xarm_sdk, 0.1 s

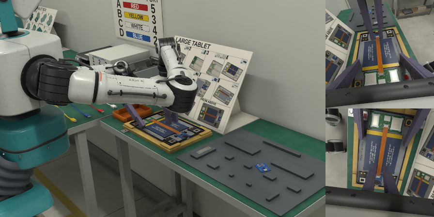R 504 -168 55, 0 0 -100, 99 -15 0, 19. L 517 -79 27, -13 -82 -56, -99 15 0, 120. Base. Camera -445 -1085 654, 65 65 -39, 69 -72 -7
right.set_servo_cartesian([503.9, -167.8, 54.5, -179.9, 0.3, 81.6])
right.set_gripper_position(128)
left.set_servo_cartesian([517.0, -78.7, 26.8, -180.0, -55.7, -98.8])
left.set_gripper_position(797)
base.move(0.0, 0.0, 0.0)

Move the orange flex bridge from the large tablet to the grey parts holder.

right.set_servo_cartesian([510.5, -135.2, 47.0, -180.0, 0.0, 81.5])
left.set_servo_cartesian([516.2, -77.4, 18.9, -180.2, -54.8, -98.6])
